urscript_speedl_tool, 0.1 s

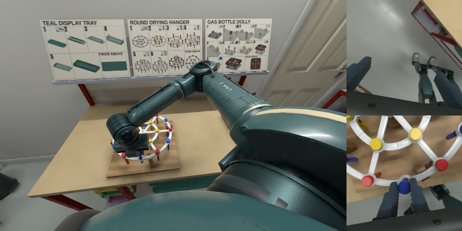R -147 439 261, -2 98 21, 99 -1 12, 20. L -545 250 -26, 0 100 0, 79 0 61, 110. Base. Head -37 42. Camera 1412, 0 66 75, 100 0 0

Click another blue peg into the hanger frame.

speedl(in_tool([-0.023, 0.003, 0.070, 0.00, 0.00, 0.00]), a=5) # right
rq_move(254) # right
speedl(in_tool([0.000, 0.000, 0.000, 0.00, 0.00, 0.00]), a=5) # left
rq_move(0) # left
set_base([0.000, 0.000, 0.00])
set_head([0.00, 0.00])
